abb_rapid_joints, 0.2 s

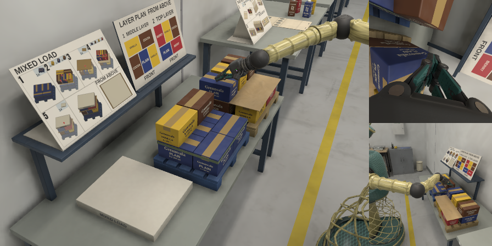R joints 88 23 81 93 34 57 -12, 941 81 294, 79 19 -58, 56 14 82, 0. Torso joints 605. Base. Camera 65 1311 1040, 55 -61 -56, -74 -67 0
MoveAbsJ [88.3,23.3,80.7,93.0,33.6,57.3,-11.9], vmax, fine, tool0;
g_MoveTo 0.0;
Set_torso [605.0];
Set_base [0.0,0.0,0.0];

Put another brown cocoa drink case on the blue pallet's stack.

MoveAbsJ [89.2,26.1,79.9,90.1,39.6,53.0,-17.7], vmax, fine, tool0;
Set_torso [607.9];
Set_base [-0.1,0.0,0.0];
